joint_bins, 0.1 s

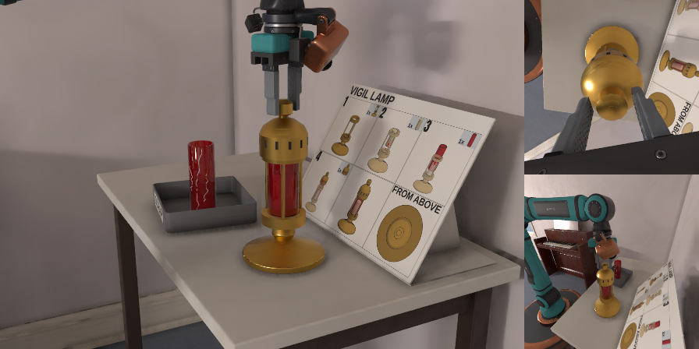R joints 0 -6 98 0 88 72, 593 -2 279, 0 0 -100, 95 31 0, 45. Camera 29 -873 482, 49 82 -30, 86 -52 -1

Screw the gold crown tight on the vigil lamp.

128 128 128 128 128 89 104
